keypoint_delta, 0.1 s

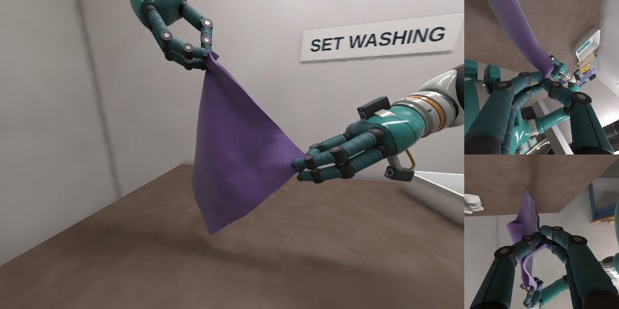R 114 82 232, -87 48 7, -10 -3 -99, 0, tips 0 -7 146, 12 6 147, -12 6 147. L -50 -95 297, 64 75 -17, 72 -52 46, 0, tips 0 7 144, 12 -6 145, -12 -6 145. Base. Head 15 15. Camera 290, 0 26 97, 100 0 0

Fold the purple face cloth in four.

R518473504512519500512519500t500525485i500480490m500481490 L499509508502498500504496496t500488494i500508496m500507497 B500500500
